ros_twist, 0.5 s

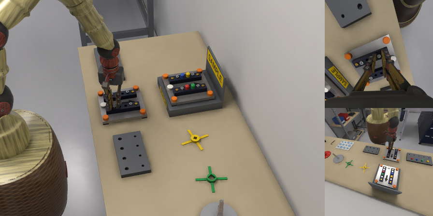R 420 262 63, 0 1 -100, -94 35 0, 18. Base. Camera 308 -1055 1298, 17 70 -69, 97 -23 0

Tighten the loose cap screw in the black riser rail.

twist: {linear: {x: 0.001, y: 0.000, z: -0.001}, angular: {x: 0.00, y: 0.00, z: 0.00}}
gripper: {position: 0.000}
cmd_vel: {linear: {x: 0.000, y: 0.000}, angular: {z: 0.000}}
